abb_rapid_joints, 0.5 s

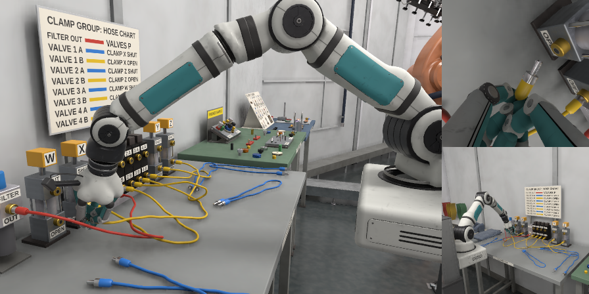R joints -27 48 77 -19 40 125, 719 285 52, 35 -5 -94, 7 -99 8, 9, tips 0 -3 141, -20 7 93, 15 21 146, 4 7 149, 13 5 125. Torso joints 670. Base. Camera 159 806 393, 40 -89 -22, -91 -41 1
MoveAbsJ [-27.4,47.7,76.7,-18.6,40.1,125.4], vmax, fine, tool0;
g_MoveTo 8.7;
Set_thumb [0.0,-2.9,140.6];
Set_index [-19.8,6.9,92.7];
Set_middle [15.2,21.3,146.4];
Set_ring [4.4,6.8,148.5];
Set_little [12.9,5.4,125.3];
Set_torso [670.4];
Set_base [0.0,0.0,0.0];

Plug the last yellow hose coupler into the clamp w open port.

MoveAbsJ [-28.0,48.9,74.6,-19.8,43.1,132.2], vmax, fine, tool0;
g_MoveTo 8.5;
Set_thumb [0.0,5.7,133.8];
Set_index [-19.8,6.7,93.0];
Set_middle [15.2,21.4,146.4];
Set_ring [4.0,2.3,146.9];
Set_little [13.7,0.9,127.0];
Set_base [0.1,0.0,0.0];
